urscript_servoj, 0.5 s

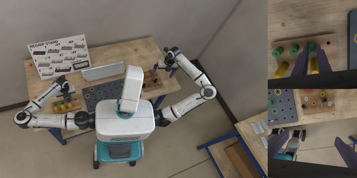R joints -16 132 40 105 -47 94 -143, 372 -292 294, 0 0 -100, 0 -100 0, 128. L joints 91 90 -95 128 87 -87 54, 316 385 34, 0 0 -100, 28 -96 0, 20. Torso joints 355. Base. Camera -295 123 1328, 47 -17 -87, -8 -99 15
servoj([-0.2848, 2.3081, 0.7040, 1.8242, -0.8132, 1.6466, -2.4873]) # right
rq_move(0) # right
servoj([1.5870, 1.5793, -1.6561, 2.2365, 1.5256, -1.5184, 0.9461]) # left
rq_move(214) # left
set_torso([0.355])
set_base([0.000, 0.000, 0.0000])

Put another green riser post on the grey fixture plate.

servoj([-0.2886, 2.3035, 0.7001, 1.8341, -0.8193, 1.6368, -2.4844]) # right
servoj([1.6639, 1.4784, -1.5403, 2.2541, 1.6531, -1.6633, 1.0669]) # left
rq_move(254) # left
set_torso([0.359])
set_base([0.000, 0.000, 0.0004])
